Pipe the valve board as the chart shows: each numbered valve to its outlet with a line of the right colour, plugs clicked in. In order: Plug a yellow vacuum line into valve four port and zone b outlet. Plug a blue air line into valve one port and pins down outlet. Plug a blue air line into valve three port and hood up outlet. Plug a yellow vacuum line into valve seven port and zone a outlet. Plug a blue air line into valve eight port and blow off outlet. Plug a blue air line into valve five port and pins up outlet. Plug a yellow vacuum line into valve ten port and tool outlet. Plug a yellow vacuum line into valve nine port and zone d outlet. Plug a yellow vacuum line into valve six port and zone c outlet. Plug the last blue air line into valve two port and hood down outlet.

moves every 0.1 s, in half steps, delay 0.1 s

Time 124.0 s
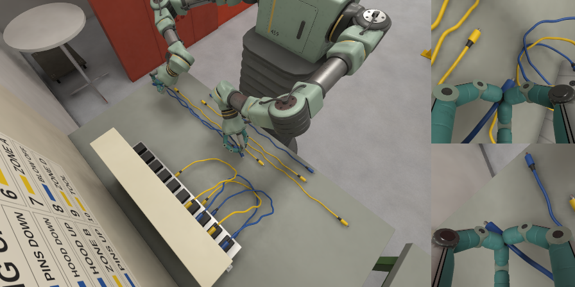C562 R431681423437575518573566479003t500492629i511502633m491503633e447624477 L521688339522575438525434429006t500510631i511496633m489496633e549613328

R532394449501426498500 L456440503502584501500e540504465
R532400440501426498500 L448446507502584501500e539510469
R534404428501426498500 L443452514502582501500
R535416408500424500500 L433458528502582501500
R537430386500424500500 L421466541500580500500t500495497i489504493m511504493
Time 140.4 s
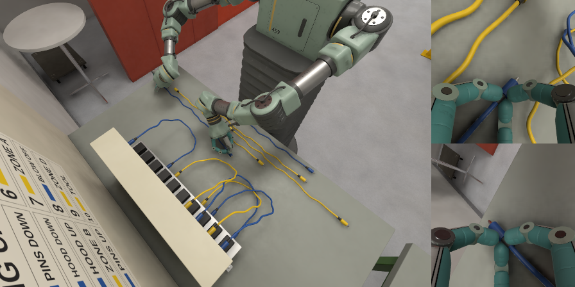C562 R420710454454575548552566446008t500486632i512504633m490503633e455638490 L511710348535574443539433437008t500514632i511497633m490497633e541633345

Rt500507496i489497493m509497493 Lt500495498i492501495m508502495
R503498503t500506497 L506498500i491502495m509502494
R505486503t500505498m510497493 L506486502i490502494m510503493
R506468502 L507466506t500496499i489503493m510503492
R509444498 L507442512
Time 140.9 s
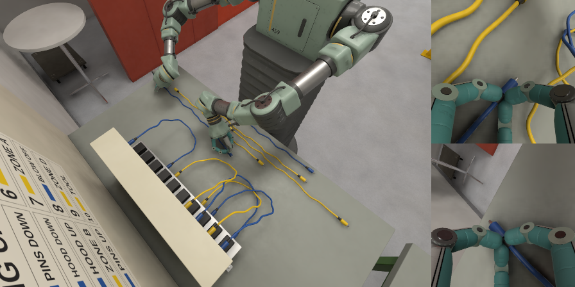C562 R420709455454575548552566446006t500490630i511504633m490504633e455638491 L511709348536574443539433437006t500511630i511496633m490497633e541633345

R512428493t500502500 L508428517i489504492m511503492
R515428491 L508430517t500497499i489504493m511503493
R515444491i489496493 L507446512
R510466494t500502500m510496493 L504466507500500500500
R505482497
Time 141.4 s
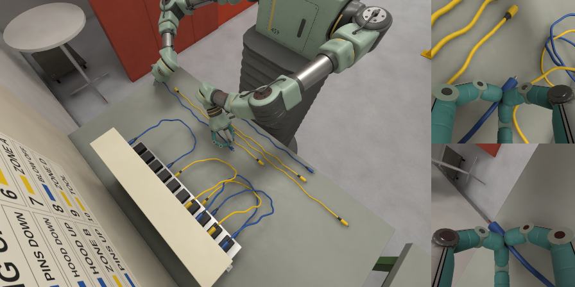C562 R422698454454575548552567446004t500492629i511504633m490503633e453632492 L512698351535574443539433437004t500508629i511496633m490497633e538621343

Lm512504492
hold
hold
hold
R509488490499494502500 L505494495500504500500
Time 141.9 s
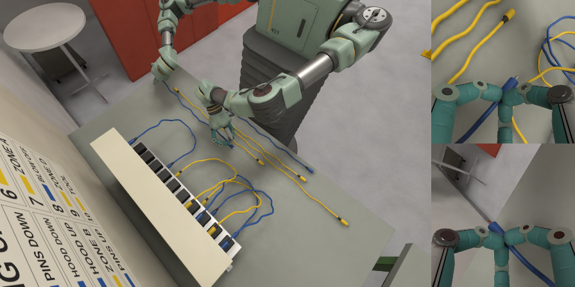C562 R422697453454574548552567446003t500493629i511504633m490503633e453631492 L512697351536574443539433437003t500508629i511496633m490497633e538620343

R514480479500486500500 L507488489500510500500
R527460453500472500500 L512478478502522501500e520498470
R541444432500458500500 L516468469502534501500
R555424409498444499500 L521460460501546502500
R563412395498434499500 L525452451501554502500
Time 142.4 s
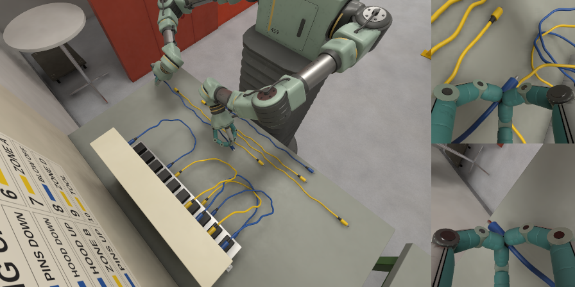C562 R425692448449575542558567453003t500493629i511504633m490503633e452630491 L513694348530575441533433433003t500508629i511496633m490497633e540619339

R565404387499426498500e481466454 L527448447502558501500
R566400385501424498500 L525446445502560501500
R566398385501422498500 L526446443502562501500e594506418
R566398385501424498500e482456443 L527448445502562501500e607516419
R569402382499426498500e486460436 L526450449502560501500e615530425
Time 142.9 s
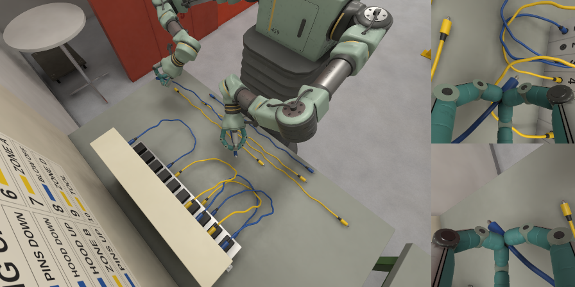C562 R438673423435576509575565489003t500493629i511504633m490503633e448624482 L517684337502576435502435424003t500508629i511496633m490497633e553615324

R570410376501428498500 L520454456502558501500
R572424368501432498500 L511458466500556500500
R572438362500438500500 L500464475500552500500
R572452356498444499500 L489472489500550500500
R573464352498450499500e520526379 L479480501500546500500
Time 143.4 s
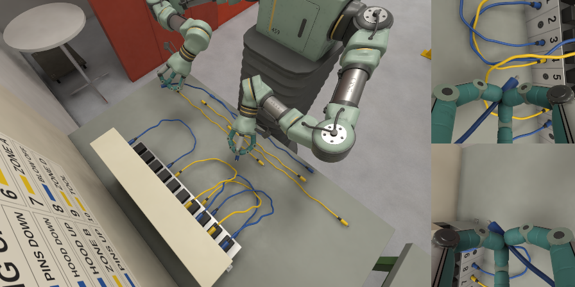C562 R451657396439576479572565525003t500493629i511504633m490503633e446618467 L518676329477577440473436428003t500508629i511496633m490497633e575620312

R573474350500454500500 L470488511500544500500
R573478350500458500500 L464492517499540502500
R567480348500462500500 L458496518499538502500
R560484344498464499500e552542383 L453502512499536502500
R542490342498468499500e561548388 L438518492500532500500
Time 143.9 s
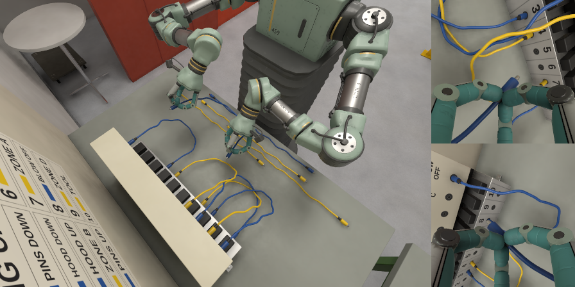C562 R465653365448577463562564546003t500493629i511504633m490504633e451621443 L511674331461577449454436439003t500508629i511496633m490497633e582626310

R519498342498474499500 L424534467500526500500
R492504351e563542409 L408552440
R470514366e560534423 L403562422
R456520387e552524437 L414566417499504502500
R451526404498498501500 L433562418
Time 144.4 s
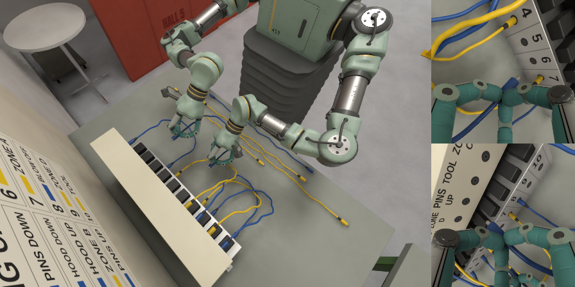C562 R466653335454577456555564554003t500493629i510504633m490504633e463629422 L494683322455577455445436446003t500507629i511496633m490497633e581631312

R451532419 L454558426
R453534429 L469554430
R461530444 L481542441
R469524461 L488530453
R481514478 L493514473
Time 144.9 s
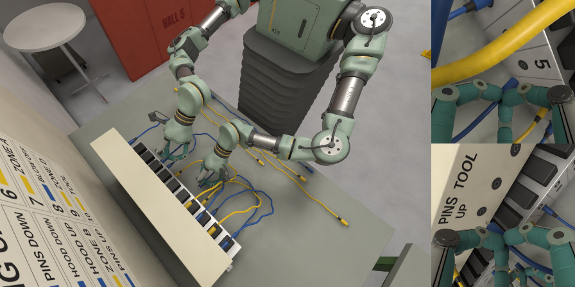C562 R458659319454577455555564554003t500493629i510504633m490504633e471629413 L486694308454577455445436446003t500507629i511496633m490497633e579635315

hold
hold
L501496502
hold
hold
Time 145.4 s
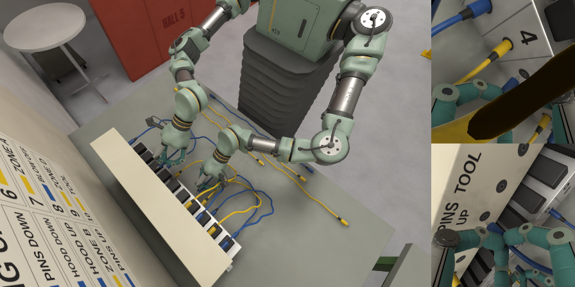C562 R456661316454576455554564554003t500493629i510504633m490504633e472629412 L485696305454577455445436446003t500507629i511496633m490497633e579635315

hold
hold
R498498508 L499496504
L498496506
hold
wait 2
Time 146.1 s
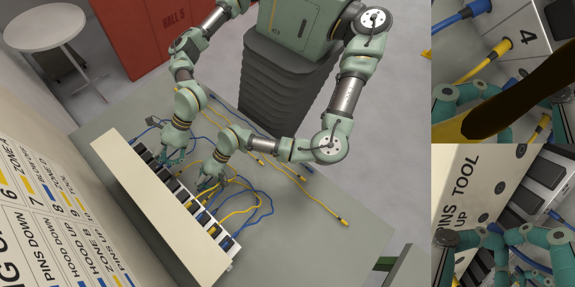C562 R455662317454576455554565554003t500493629i510504633m490504633e472629412 L485696305454577455446436446003t500507629i511496633m490497633e579635315

hold
R500500500 L495494509
R497502497 L489490518
R494506492 L472484536
R492506490 L465482545
R493506488 L484492523
R494506490 L511504489
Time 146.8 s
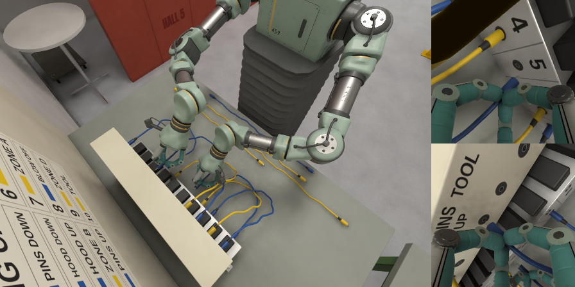C562 R454663315454576455555564554003t500493629i510504633m490504633e473629411 L481694309454577455446436446003t500507629i511496633m490497633e575635317

R496506491 L530510466
R501504490500500500500 L532510467
R500500492 L522504481
R497496495
R494494498
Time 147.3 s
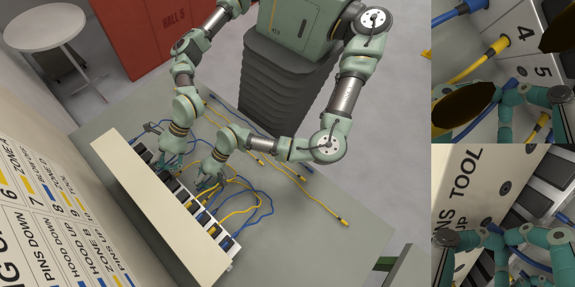C562 R454664313454577455555564554003t500493629i510504633m490504633e474629409 L484696305454577455446436446003t500507629i511496633m490497633e578635315

R492494498
hold
hold
hold
hold
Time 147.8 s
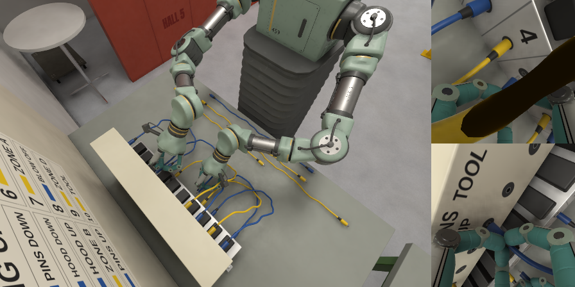C562 R453664312454577455555564554003t500494629i510504633m490504633e475628409 L485696305454577455446436446003t500507629i511496633m490497633e579635315

hold
L499496502
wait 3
L497494505
L494492509
L493490511
L494490509
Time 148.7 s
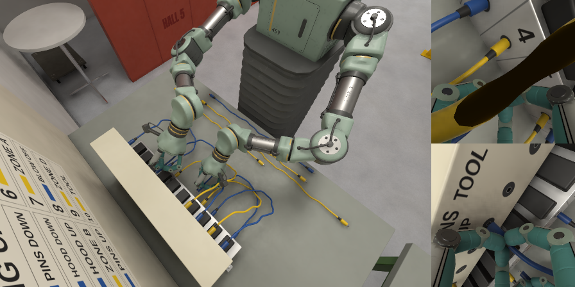C562 R453664312454577455555564554003t500494629i510505633m490504633e475628408 L484695305454577455446436446003t500507629i511496633m490497633e578635315

L496492507
hold
hold
hold
L501500498
L498504493
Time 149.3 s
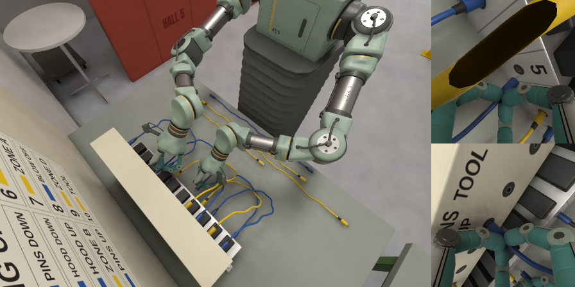C562 R453664312454577455555564554003t500494629i510505633m490504633e475628408 L483694306454577455446436446003t500507629i511496633m490497633e577635316

L492508490
L490512489
L487510493
L489508495
L488506497
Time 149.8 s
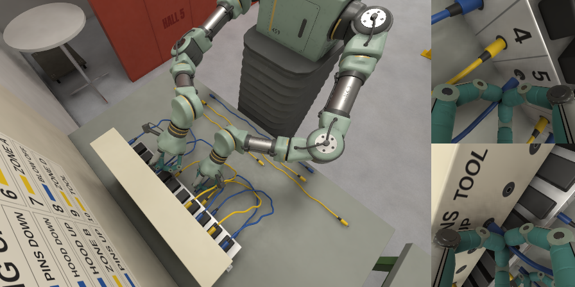C562 R453664312454577455555564554003t500494629i510505633m490504633e475628408 L482697304454577455446436446003t500507629i511496633m490497633e576635316

L490506497
L493504496
L493500494
L496494493
L496492493
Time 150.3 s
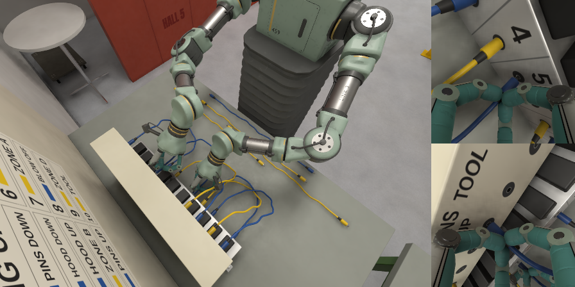C562 R453664312454577455555564554003t500494629i510504633m490504633e475628408 L480698303454577455445436446003t500507629i511496633m490497633e575636317

hold
hold
L497494497
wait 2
R495496497t500505498i485493488m515493488 L493496494t500495498i484507488m516507488
R489494493t500507496i482491485m518491485 L489496493t500493496i482509485m519508485
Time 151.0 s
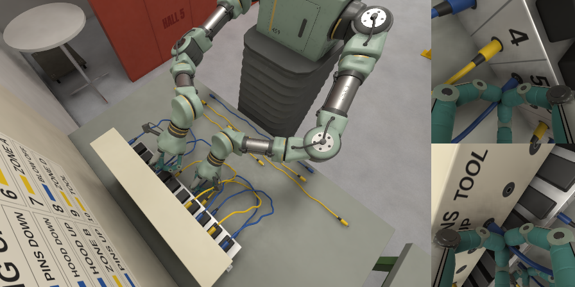C562 R453664312454577455555564554003t500494629i510504633m490504633e475628408 L480698303454577455445436446003t500507629i511496633m490497633e574636317

R485494488 L485494488t500493495i481509484m519509484
R481492485t500506496m519490484 L481494485t500493496i481510484
R481494487i481490484 L482494483
L485494488
R492496498 L493494496m520510483
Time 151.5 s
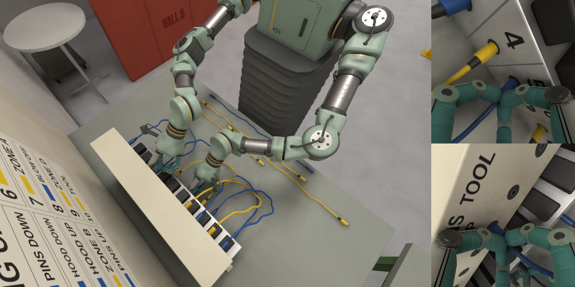C562 R452664311454577455555564554002t500496628i510506633m490505633e476627407 L479698302454577455445436446002t500505628i510495633m490496634e573635318

R498496501 L498496499
R502498507t500506497 L503496505
R506498510 L506496508
R506498510 L506496510
Rt500506496
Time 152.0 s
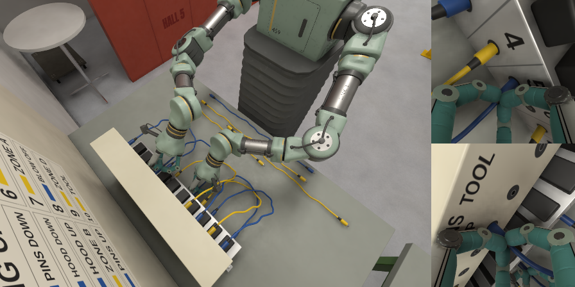C562 R452664311454577455555564554002t500496628i510505634m490505634e475627408 L479698302454577455445436446002t500505628i510495634m490496634e573635318

hold
R504496507
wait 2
R506496508t500506497i483491485m518491485 L504496509t500494496i482509485m518508484
R510496511t500501500i490495491m510496491 L508496510t500499499i489505491m511504490
R511494513t500491503i501502497m499502497 L511494513t500509503i501498497m499497497
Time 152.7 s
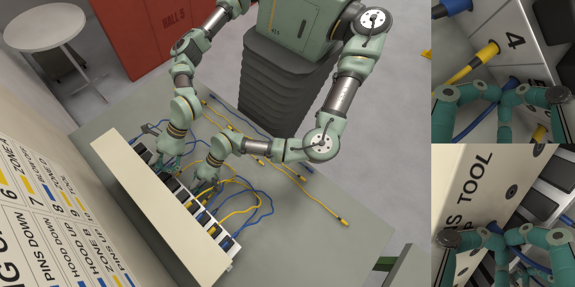C562 R452664311454577455555564554002t500495629i510504634m490504634e475628408 L479698302454577455446436446002t500506629i510496634m490497634e574636317

R514490516t500493503i501503498m498503498 L514490516t500507503i501497498m499496498
R518478519t500487503i506507499m493507499 L519478522t500513504i507493499m493492499
R520468526t500492501i507506500 L522466525498500501500t500507501i507494500
R524464550t500496501i505503501m496503501 L528456541489500510500i505497501m495497501
R531462577 L537450564478500519500i501500501
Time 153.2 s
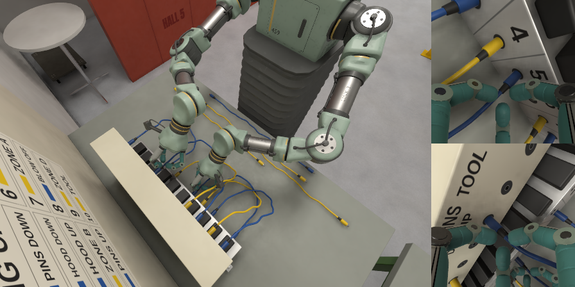C562 R455662314454576455555565553019t500482632i515509632m485509632e473628410 L482695305454576455446435446019t500518633i515491632m485491632e576635316

R541460610i500499500 L554444593469500531500m500501500
R550458631 L571436614463500538500
R555460643 L591434624463500540500
R555468637 L601438620465500538500
R542480600 L578456587474498526500e522546518
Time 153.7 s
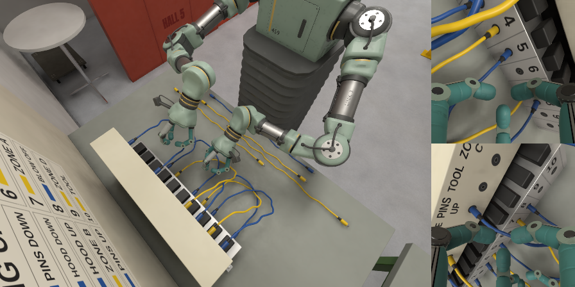C562 R463654334454576454555565553021t500482633i517509632m484510633e464631422 L492684321441557443459418460021t500519632i516491633m484491633e585643316

R524490556 L545474549486498515500e490492497
Le462446480
L501496502498500501500e451422473
Le447414475
Le443410481
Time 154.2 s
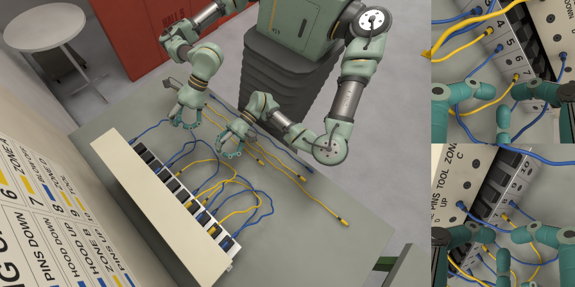C562 R467652346454576455555565553021t500482633i517509632m484510633e460631429 L501678332435543437469410470021t500519632i516491633m484491632e585644317

Le439408488
Le436404493
Le434406501
R501502521500504500500t500498500i501501501m498500500 L513498506501496498500t500502500i502499499m498499500e442426507
R497512567500512500500i501501501 L540496521503488497500e470482511
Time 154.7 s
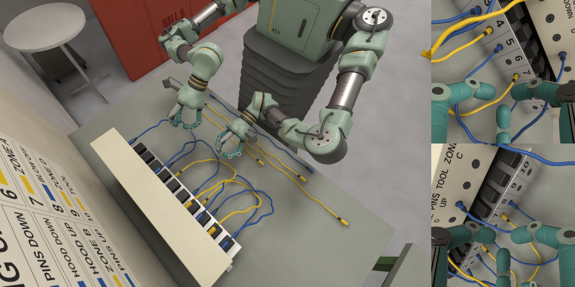C562 R468652346454576455555564554021t500482633i517509632m484510633e460630429 L501678332435543437470409470021t500519632i516491633m484491632e573626314

R488526615500522500500i501501500 L565496536506480493500i501499500m499499500e499536512
R478538645500530500500 L575500537514472487500e514556510
R467548655500534500500 L573506530521466483500e514550510
R458556657500538500500 L565510519528464481500e498512506
R453562655500540500500 L562514515530460479500e476472504
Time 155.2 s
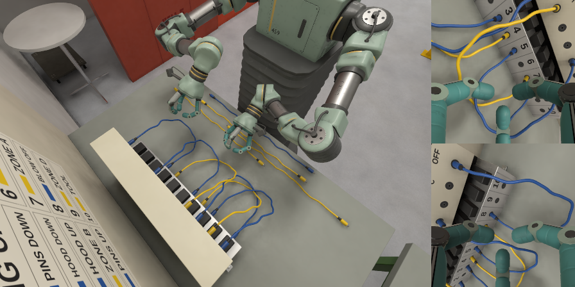C562 R464658365448576461561565545025t500480633i517510633m482510633e455631442 L512679336446550432469413461025t500521632i517490633m482490632e571629316

R453566653500544500500 L560516514532456482500e450432507
R458566648501552502500 L561518512529448483500e434410514
R466568642501564502500e484472568 L559520512526438488500e431414519
R477568633501574502500e476436527 L554522508523426492500e439434527
R485564620499582502500e474408489 L545522508518418496500e447458529
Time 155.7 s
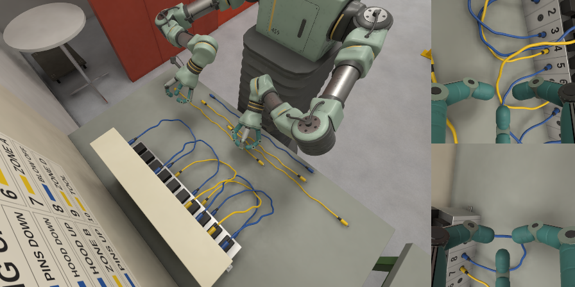C562 R455671396438576479572565524025t500480633i518510633m482510633e451634465 L525683339474569432476427435025t500521632i517490633m482490632e563618318

R488560607501586502500e477404461 L540524506513416497500e455472529
R491556595501588502500e485416446 L534524505506414500500e462486527
R492552585501590502500 L530524504504416499500
R496550578501590502500 L526522505502414501500e478502519
R499546572502586501500 L523520506500418500500e489510511
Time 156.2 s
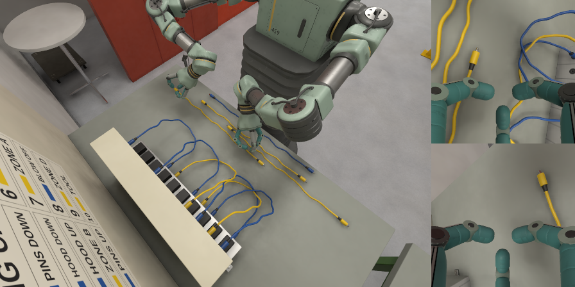C562 R451684418436575516573566481025t500480633i518510633m482510633e447617460 L533689340514575435516433427025t500521632i517490633m482490632e553611324

R501542565502578501500 L521518506498424499500
R504534555502566501500 L517514505498436499500
R504526540502550501500 L514510502500452500500
R506516524500534500500 L508506500500470500500
L506502500500484500500
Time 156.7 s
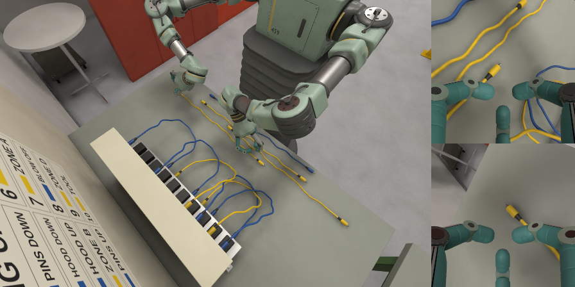C562 R451693432452574546554567448025t500480633i518510633m482510633e447616457 L538693341544574449548433444025t500521632i517490633m482490632e551612326

R505500505
hold
hold
hold
hold
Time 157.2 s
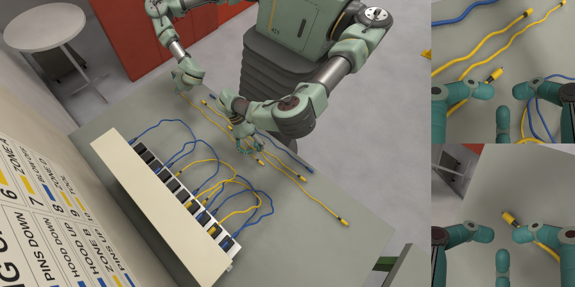C562 R452694434456575550550567444025t500480633i518510633m482510633e447616458 L538693341547574452552433447025t500521632i517490633m482490632e551612326

hold
R504496499 L502498499
R505496497 L505500497
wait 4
R504498501 L514500504504498499500t500506500i506497500m494497500
R504500501 L525502507511494497500t500513503i513492504m487492504
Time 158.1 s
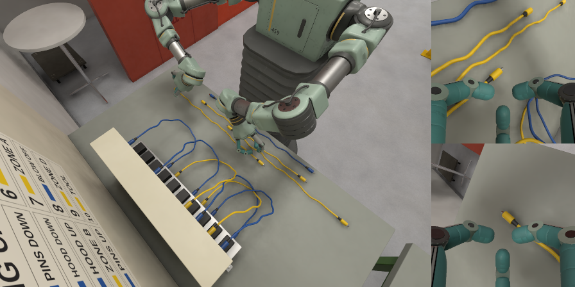C562 R452694433456575550550567444025t500480633i518510633m482510633e447616457 L538694341547574452552433447025t500521632i518490633m482490633e551612326

L546508514520488495500t500515509i520489514m481489514
R504500501 L561514520527484493500t500520513i518490512m482490512e551528464
R502500501500498500500 L570520523529484491500i512493508m488493508e560540462
L567528522527484491500i505497502e559544466
R502500501 L546534512
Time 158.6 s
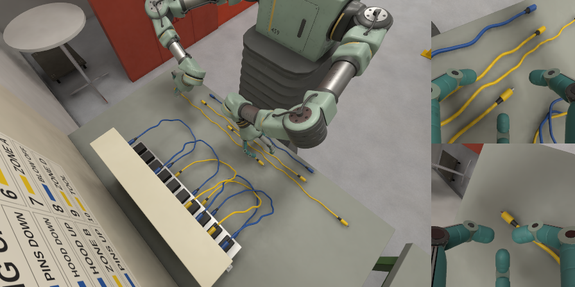C562 R452694433456575550550567444025t500480633i518510633m482510633e447617457 L546696344553577465554438443074t500545645i539477646m461477646e558616321

R504500501499498502500 L520538501511492497500
L492530483t500501500
R501500502 L474516472
R501500502500498500500 L466502464
R501502502 L464490465498502501500t500496499i496502499m503502499
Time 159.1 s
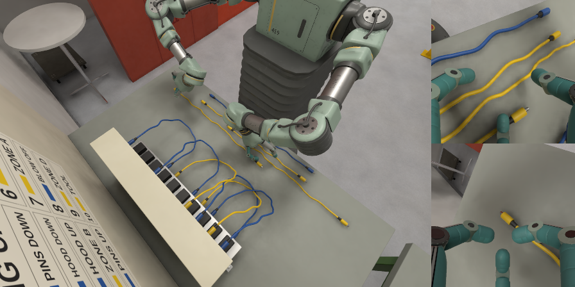C562 R452695433454574549550567445025t500480633i518510633m482510633e447617457 L550702344557579475555441441079t500547646i541476646m459476647e564622318

L467472475491510504500t500490493i490506490m510506489
R502502501 L466458487484520506500t500488490i490506490m510506489
L462460496475530510500t500488488i489506489m510506489e456472526
R501502502500498500500 L456474501470536513500t500490493i490506494m510506495e450482534
L460488502472534511500i491505496m510505497e456496534
